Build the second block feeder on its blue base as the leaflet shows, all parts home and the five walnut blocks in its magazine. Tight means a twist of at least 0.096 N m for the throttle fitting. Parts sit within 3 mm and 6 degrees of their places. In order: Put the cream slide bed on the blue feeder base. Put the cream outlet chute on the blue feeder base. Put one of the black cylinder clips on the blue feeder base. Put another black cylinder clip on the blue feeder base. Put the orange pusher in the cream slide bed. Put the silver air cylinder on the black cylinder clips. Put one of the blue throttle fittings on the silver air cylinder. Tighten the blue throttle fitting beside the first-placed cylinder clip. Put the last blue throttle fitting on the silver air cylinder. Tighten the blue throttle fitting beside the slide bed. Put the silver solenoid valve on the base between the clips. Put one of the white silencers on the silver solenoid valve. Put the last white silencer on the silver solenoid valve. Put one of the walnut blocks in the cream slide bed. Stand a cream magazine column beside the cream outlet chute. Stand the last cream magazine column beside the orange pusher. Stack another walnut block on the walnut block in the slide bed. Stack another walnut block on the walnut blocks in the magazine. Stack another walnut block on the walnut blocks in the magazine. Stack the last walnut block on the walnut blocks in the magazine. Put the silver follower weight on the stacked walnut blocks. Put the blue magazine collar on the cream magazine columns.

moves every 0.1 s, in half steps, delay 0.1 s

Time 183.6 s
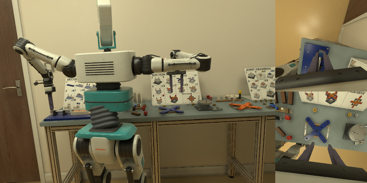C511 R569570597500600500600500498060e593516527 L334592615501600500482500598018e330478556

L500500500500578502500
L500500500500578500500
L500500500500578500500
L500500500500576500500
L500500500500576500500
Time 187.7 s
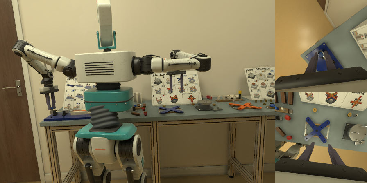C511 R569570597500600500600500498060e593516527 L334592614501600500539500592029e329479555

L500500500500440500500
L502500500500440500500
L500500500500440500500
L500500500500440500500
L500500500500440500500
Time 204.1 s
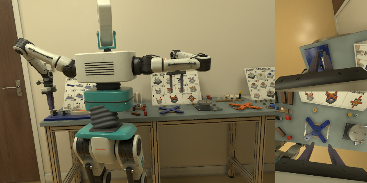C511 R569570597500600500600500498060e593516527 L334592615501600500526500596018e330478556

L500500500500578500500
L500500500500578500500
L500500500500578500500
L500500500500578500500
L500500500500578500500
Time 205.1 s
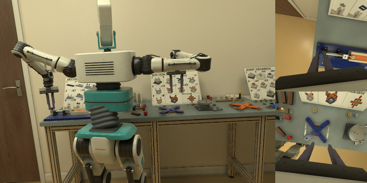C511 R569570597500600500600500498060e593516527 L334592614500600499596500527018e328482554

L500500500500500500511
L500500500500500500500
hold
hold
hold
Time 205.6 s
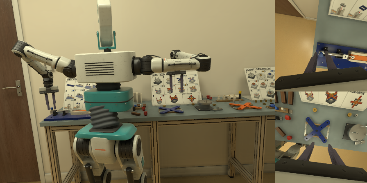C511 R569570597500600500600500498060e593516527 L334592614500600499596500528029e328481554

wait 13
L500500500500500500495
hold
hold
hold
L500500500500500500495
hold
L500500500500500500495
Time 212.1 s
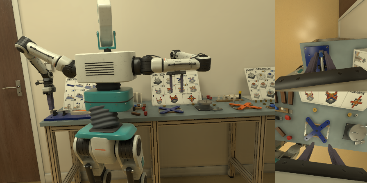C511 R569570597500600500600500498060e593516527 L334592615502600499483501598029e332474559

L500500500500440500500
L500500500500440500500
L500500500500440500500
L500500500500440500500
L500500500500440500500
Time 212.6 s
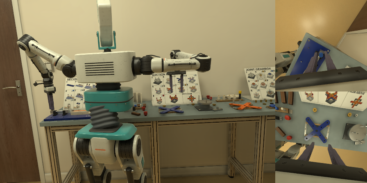C511 R569570597500600500600500498060e593516527 L334592615502600500431501573029e334471563

L500500502500440500500
L500500502500440500500
L500500500500440500500
L500498498500440500500
L500500500500440500500
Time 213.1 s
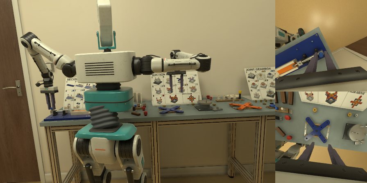C511 R569570597500600500600500498060e593516527 L334592615501600501403501523029e338467567

L502500500500440500500
L500500500500440500500
L500500500500452500500
hold
L500500502500496500500
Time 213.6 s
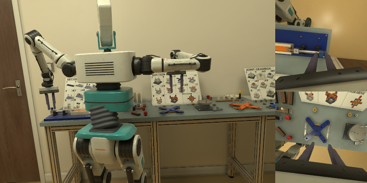C511 R569570597500600500600500498060e593516527 L334592615501600501404501473029e341464571

hold
L500500500
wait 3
L500500498500500500495
hold
hold
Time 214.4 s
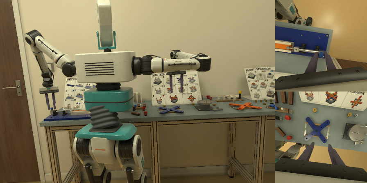C511 R569570597500600500600500498060e593516527 L334592615501600501404501472029e341464571

hold
hold
L500500500500500500495
hold
L500500502500500500495
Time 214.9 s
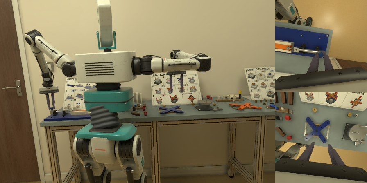C511 R569570597500600500600500498060e593516527 L334592615501600501404501472019e341464571

hold
L500500500500500500495
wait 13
L500500500500506500500
L500500500500518500500
L500500500500526500500
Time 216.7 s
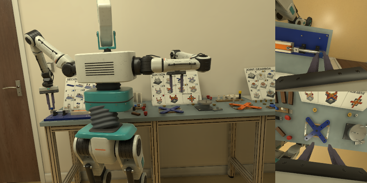C511 R569570597500600500600500498060e593516527 L334592615501600501403501476018e340464571

L500500500500530498500
L500500500500530498500
L500500500500530500500
L500500502500530500500
L500500502500530500500
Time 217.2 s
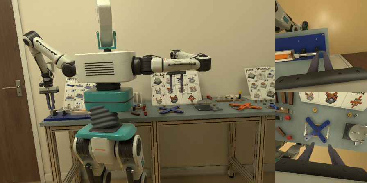C511 R569570597500600500600500498060e593516527 L334592615501600501400501505018e338467568

L500500500502530500500
L500500500502530500500
L500500500500530500500
L500500500500530500500
L500500500500530500500
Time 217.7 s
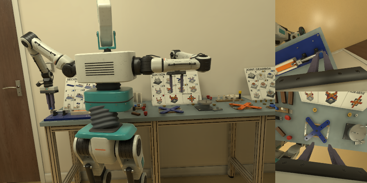C511 R569570597500600500600500498060e593516527 L334592615501600500406501533018e336468565

L500500502500530500500
L500500500500530500500
L500500500500530500500
L500500500500528500500
L500500502500528500500
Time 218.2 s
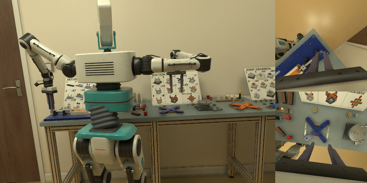C511 R569570597500600500600500498060e593516527 L334592615501600500419501559018e335470563

L500500500500524500500
hold
L500500500500504500500
hold
hold
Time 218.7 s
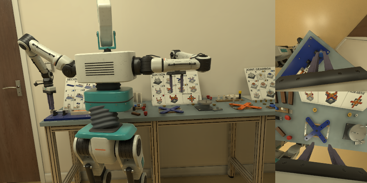C511 R569570597500600500600500498060e593516527 L334592615501600500428501570018e334471563

L500500502500514500500
L500500502500542500500
L500500502502564498500
L500500500502572498500
L500500500502572500500
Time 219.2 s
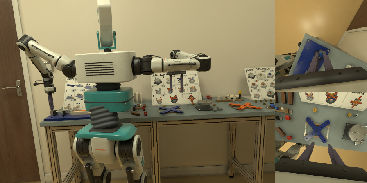C511 R569570597500600500600500498060e593516527 L334592615502600500457501590018e332474560

L500500500500572500500
L500500500500574500500
L498500500500574500500
L500500500500572500500
L500500500500496500500
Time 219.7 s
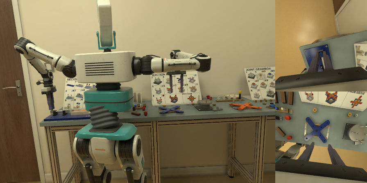C511 R569570597500600500600500498060e593516527 L334592615502600499524501597018e330478557

L500500500500466500500
hold
L500500500
hold
L500500500500500500515
L500500500500500500511
hold
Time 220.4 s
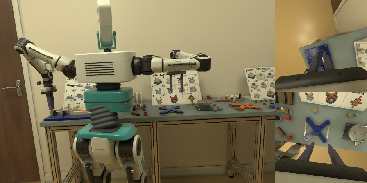C511 R569570597500600500600500498060e593516527 L334592615502600499517501599021e330477557

hold
hold
hold
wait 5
L500500500500492500500
L500500500500470500500
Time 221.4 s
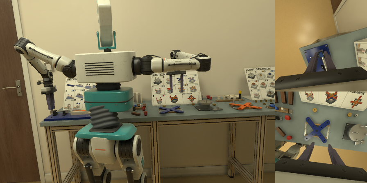C511 R569570597500600500600500498060e593516527 L334592615502600499515501599029e330477557

L500500500500448500500
L500500500500440500500
L502500502500440500500
L502500502500440500500
L500500500500440500500
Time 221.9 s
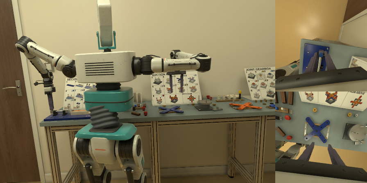C511 R569570597500600500600500498060e593516527 L334592615502600500461501592029e332474560

L500500500500440500500
L500500500500440500500
L500500500500448500500
L500498500500470500500
hold
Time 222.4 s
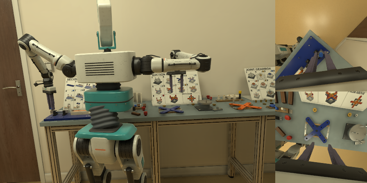C511 R569570597500600500600500498060e593516527 L334592615502600501423501564029e334471563

L500500500
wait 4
L500500500500500500495
hold
hold
hold
L500500500500500500495
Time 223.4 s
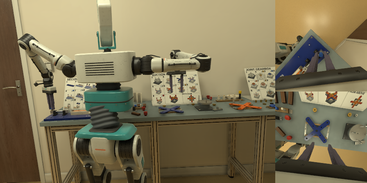C511 R569570597500600500600500498060e593516527 L334592615502600501423501564024e334471563

hold
L500500500500500500495
hold
hold
hold
L498500500500500500495
hold
hold
hold
L500500500
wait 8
L500500500500504500500
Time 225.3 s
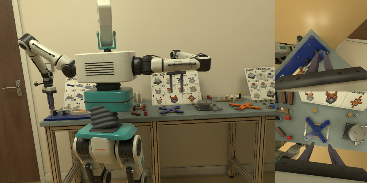C511 R569570597500600500600500498060e593516527 L334592615502600501423501564018e334471563

L500500500500512500500
L500500500500518500500
L500500500500498500500
hold
hold
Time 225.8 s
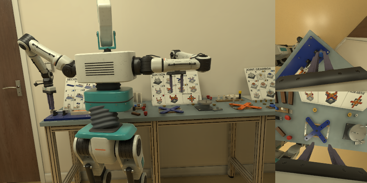C511 R569570597500600500600500498060e593516527 L334592615502600501425501566018e334471562

hold
hold
L500500500500500500514
L500500500500500500511
hold
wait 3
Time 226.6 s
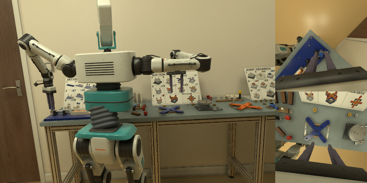C511 R569570597500600500600500498060e593516527 L334592615502600501425501566029e334471562

hold
hold
hold
hold
hold
hold
hold
hold
L500500500500500500471
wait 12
L500500500500502500500
hold
L500500500500504500500
hold
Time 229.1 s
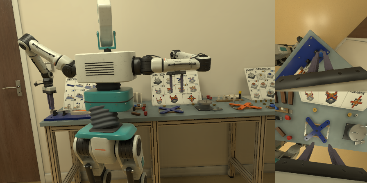C511 R569570597500600500600500498060e593516527 L334592615502600501426501567018e334471562

L500500500500504500500
hold
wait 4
L500500500500502500516
hold
hold
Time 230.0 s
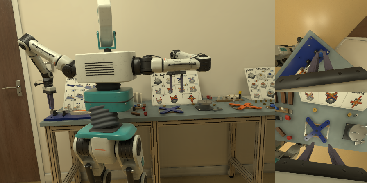C511 R569570597500600500600500498060e593516527 L334592615502600501427501568019e334471562

L500500500500500500500
hold
hold
L500486500
L500470500
L502458500
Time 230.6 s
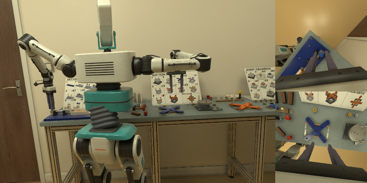C511 R569570597500600500600500498060e593516527 L334590615502600501427501568034e335470560

L502454500
L500470500
hold
hold
hold
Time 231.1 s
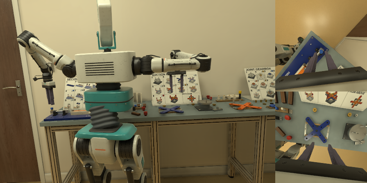C511 R569570597500600500600500498060e593516527 L334582615502600501427501568034e337467557

L500500500
Le488518486
Le475536472
Le473544469
Le475546470
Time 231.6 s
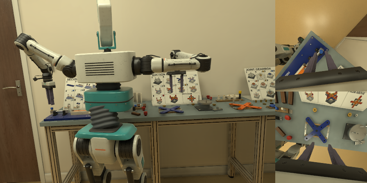C511 R569570597500600500600500498060e593516527 L334582615502600501427501568034e333474552

Le475548472
Le477548474
Le480550478
Le482550480
Le484550482
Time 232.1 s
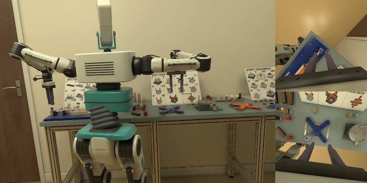C511 R569570597500600500600500498060e593516527 L334582615502600501427501568034e327487545

Le486552484
Le488550486
Le490550488
Le492550490
Le492552492
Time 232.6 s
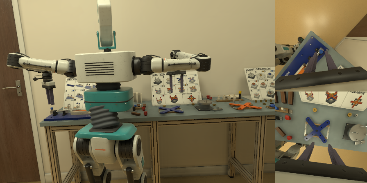C511 R569570597500600500600500498060e593516527 L334582615502600501427501568034e324501541

Le494550494
Le496548496
Le498552498
Re500500500 Le498540500
hold
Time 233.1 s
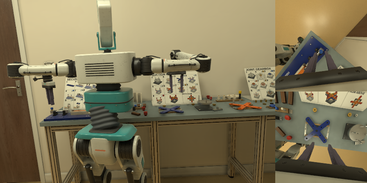C511 R569570597500600500600500498060e593517528 L334582615502600501427501568034e323515540

hold
L500502500
hold
hold
L524500504500496500500
L550500507500494500500
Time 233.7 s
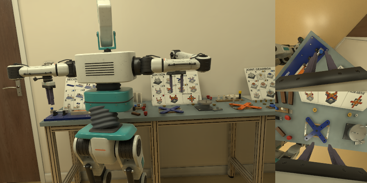C511 R569570597500600500600500498060e593516527 L335582615502600500426501568034e322515541

L574502511500490500500e495504530
L592502512500488500500
L600502514500488500500
L600502514500486498500
L600502514500486498500
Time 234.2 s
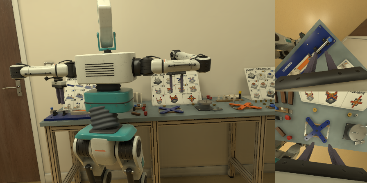C511 R569570597500600500600500498060e593517528 L358583618501600501420500560034e321515554

L600500516500488500500
L600500516500486500500
L600502516500486498500
L600502516500486498500e526500609
L600502516500486498500
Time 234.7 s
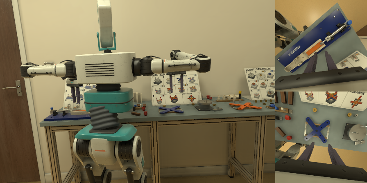C511 R569570597500600500600500498060e593517528 L386583623501600501413500549034e324516583

L602502516500488498500e548496611
Re500504500 L602502514500488498500
L600500516500486498500e570498603
L598500516500486500500
L600500516502486500500
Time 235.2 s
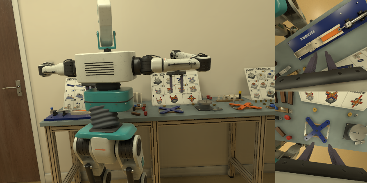C511 R569570597500600500600500498060e593516527 L414583627501600500407500538034e343516613

L600504512500486498500e589502574
Re500506500 L600502516500488498500
L600502516500488498500e595500556
L602500514500486498500
L602498516502486498500
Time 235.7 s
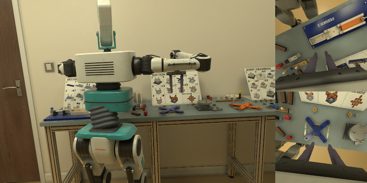C511 R569570597500600500600500498060e593516527 L442584631500600500403500526034e370516631

L600502514502488498500
L598502514500488498500
L598504514500488498500
L600504514502488498500
L600502514502486500500
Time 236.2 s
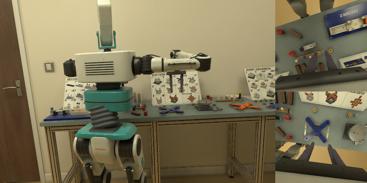C511 R569570597500600500600500498060e593516527 L470584635500600500401500513034e398517636

L598504516500486500500
L586520514500490498500
L568538513502492498500
L536544509
L510542504502498498500
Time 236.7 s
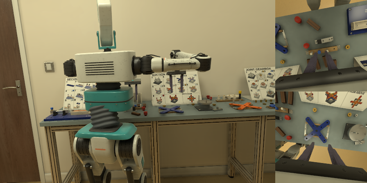C511 R569570597500600500600500498060e593516527 L493590638499600500400499503034e419521633

L498528504
L498512502
hold
hold
hold
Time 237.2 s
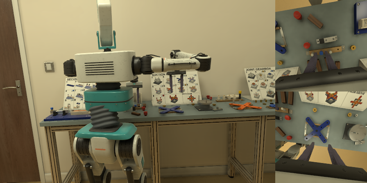C511 R569570597500600500600500498060e593516527 L493595638500600501400500502034e418523633

L500500502
hold
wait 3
L500508500
L500516500
L500522502
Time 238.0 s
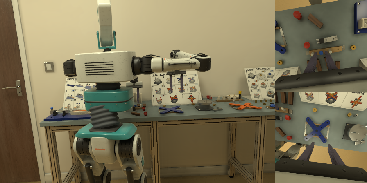C511 R569570597500600500600500498060e593516527 L493596638500600501400500502034e418523633

L500526502
L500524500
L498516500
hold
L500502500
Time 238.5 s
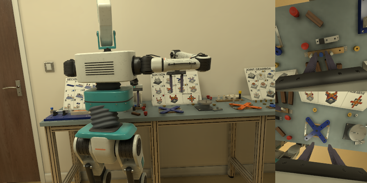C511 R569570597500600500600500498060e593516527 L493601639500600501400500502034e418526633

hold
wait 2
L500500500498500498466
hold
L500500500500500500500
L500500500
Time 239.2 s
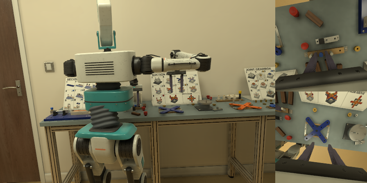C511 R569570597500600500600500498060e593516527 L493602639501600500400501502034e418526633

hold
hold
hold
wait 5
L500488500
L498472500
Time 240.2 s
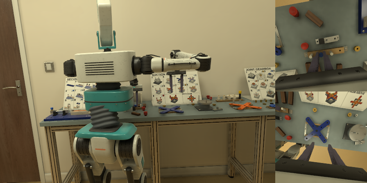C511 R569570597500600500600500498060e593516527 L493601639501600500400501502018e418526633

L484448494500496500500
L468430491500490500500
L448428485500484502500
L428442481498478502500
L416466482498472502500e420476508
